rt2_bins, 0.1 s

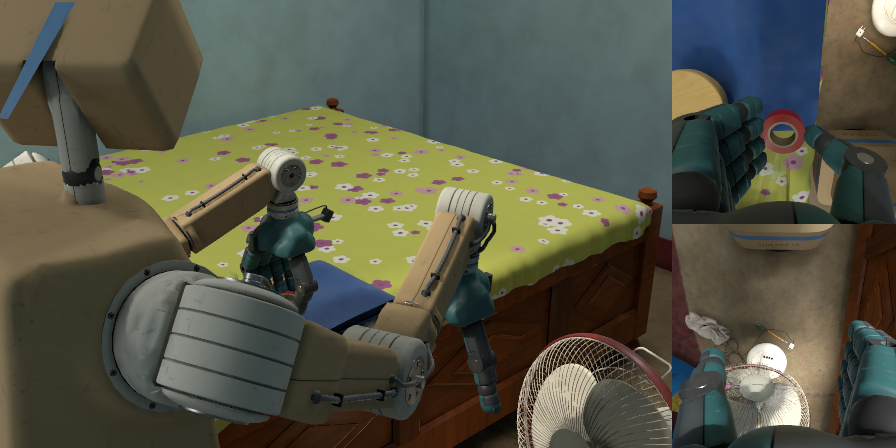R 605 25 126, -12 0 -99, 1 100 0, 156, tips 0 -96 181, 43 93 184, 14 93 184, -14 93 184, -43 93 184. L 590 449 100, 1 4 -100, 0 -100 -4, 52, tips 0 40 180, 43 -38 183, 14 -38 183, -14 -38 183, -43 -37 183. Camera -193 -744 854, 56 73 -39, 79 -62 -3

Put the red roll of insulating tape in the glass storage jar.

0 128 128 128 128 128 128 0 128 128 128 128 128 128 128 128 128 128 128 128 128 128 128 127 128 139 129 123 128 194 128 128 128 128 128 128 128 128 128 128 128 128 128 128 128
